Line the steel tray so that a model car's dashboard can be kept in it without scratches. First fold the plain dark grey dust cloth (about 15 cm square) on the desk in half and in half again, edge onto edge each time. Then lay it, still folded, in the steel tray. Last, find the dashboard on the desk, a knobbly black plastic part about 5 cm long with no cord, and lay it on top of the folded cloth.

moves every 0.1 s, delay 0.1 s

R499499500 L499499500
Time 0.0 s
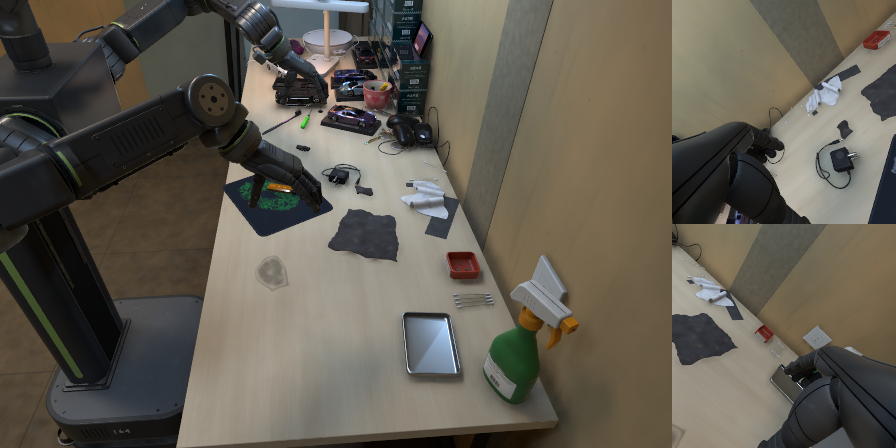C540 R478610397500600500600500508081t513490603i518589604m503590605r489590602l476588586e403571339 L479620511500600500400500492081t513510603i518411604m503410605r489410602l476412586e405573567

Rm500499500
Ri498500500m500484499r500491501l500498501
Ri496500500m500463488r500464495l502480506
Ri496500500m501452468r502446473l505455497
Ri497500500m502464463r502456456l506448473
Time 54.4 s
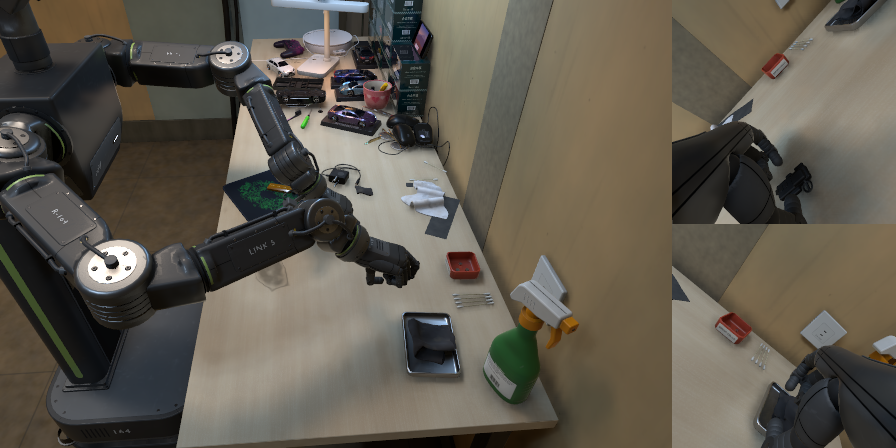C540 R524651394521598499598479498021t513516592i514562592m505537561r492534555l482533550e427611354 L500668444500600500400500506021t513484591i514438592m505463559r492466552l482467547e439599507

R478499541500499506500t500499499i500502500m500500501 L488465528
R476500542500500506500e509499511 L484465539r500500502e495473544
R475502542500500506500e510499512 L482467548500499500500e492474550
R473503543500500506500 L480473555500498501500e487476554
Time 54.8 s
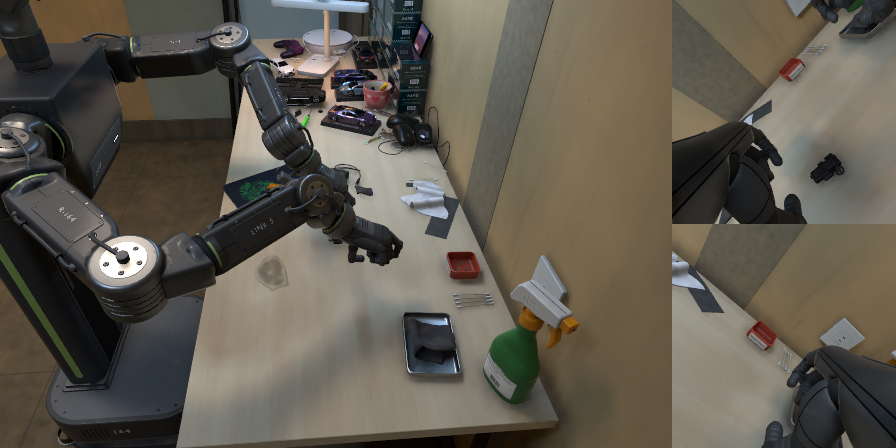C540 R517651407514599500599486498025t514513590i514566591m505537562r492534556l482533550e429612357 L496657453501600500400501506020t513484591i514438592m505464562r492466555l482467550e438592517

R472505543500500505500 L478478560500497501500e483480556
R472505543500500505500 L477483563500496501500e478484559
R472505543500500505500e512499517 L476484564500495501500e474487558
R472504543500500505500e514492518 L476486565500495501500e471489556
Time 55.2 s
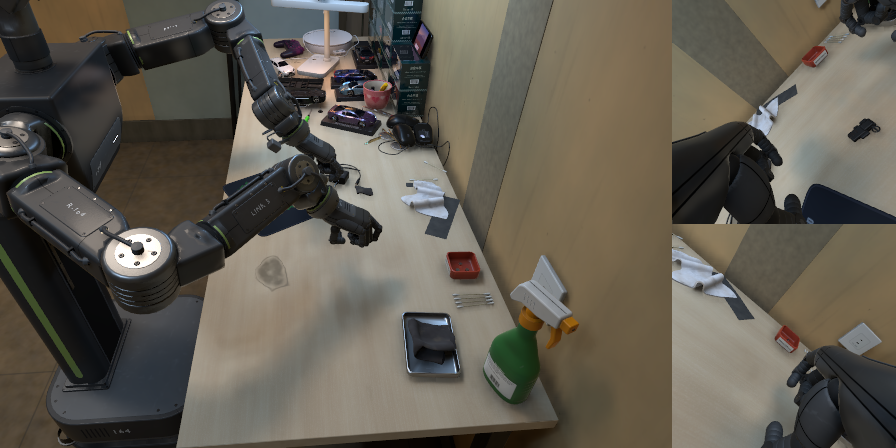C540 R508653421509600500600491497026t514513590i514566591m505537562r492534556l482533550e432612361 L489650472501600500400501502020t513484591i514438592m505464562r492466555l482467550e433584536

R472504543501500505500e515485519 L476486565500495501500e466491555
R474504539500500505500e515483520 L477485565500496501500e463493553
R477504534500500505500e513483519 L477485565500496501500e458496552
R482502526e510486516 L477486564501496500500e456498548
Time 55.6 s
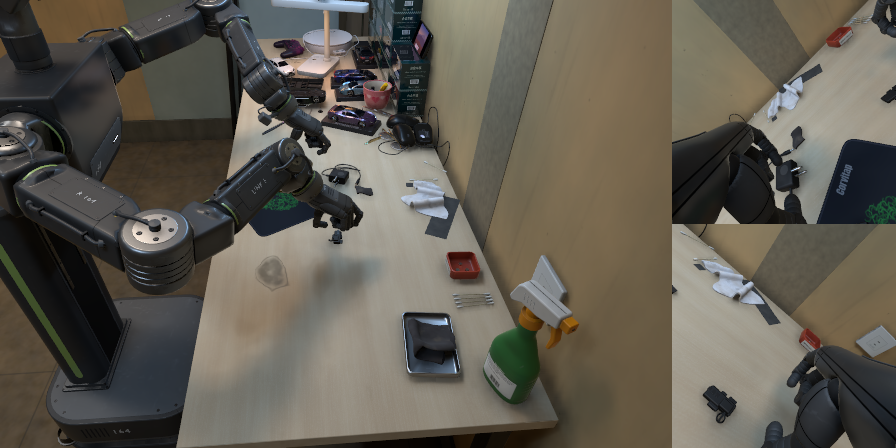C540 R499655434503600500600497498026t514513590i514566591m505537562r492534556l482533550e437608367 L482645493500600499400500497020t513484591i514438592m505464562r492466555l482467550e422581554

R487501518e507489512 L478487561501496500500e455500543
R493500510501500501500 L481489550501496501500
L486491538
L491495522
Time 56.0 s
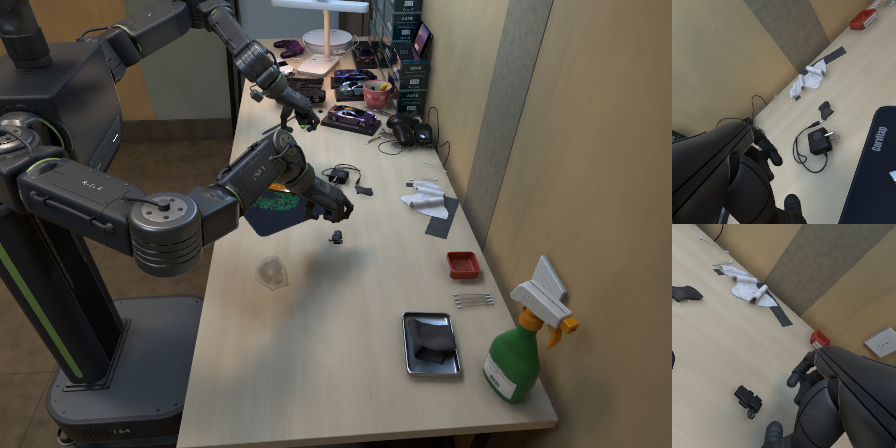C540 R495655440501600500600499497026t514513590i514566591m505537562r492534556l482533550e439604371 L475641512501600500400501493020t513484591i514438592m505464562r492466555l482467550e408581569

hold
hold
hold
hold
hold
